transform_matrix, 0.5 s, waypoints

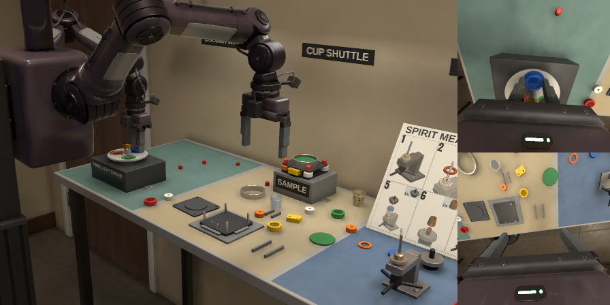R 363 -495 1119, 0 0 -100, 0 -100 0, 110. L 400 124 962, 0 0 -100, 6 -100 0, 36. Base. Camera -482 -1312 1485, 64 71 -31, 75 -67 1
right matrix: 1.000 0.000 -0.003 0.363 0.000 -1.000 0.002 -0.495 -0.003 -0.002 -1.000 1.119; gripper: 0.110
left matrix: 0.998 0.056 -0.001 0.400 0.056 -0.998 0.004 0.124 -0.001 -0.004 -1.000 0.962; gripper: 0.036
base: 0.000 0.000 0.000

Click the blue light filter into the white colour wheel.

right matrix: 1.000 0.000 -0.003 0.362 0.000 -1.000 0.003 -0.495 -0.003 -0.003 -1.000 1.120
left gripper: 0.054
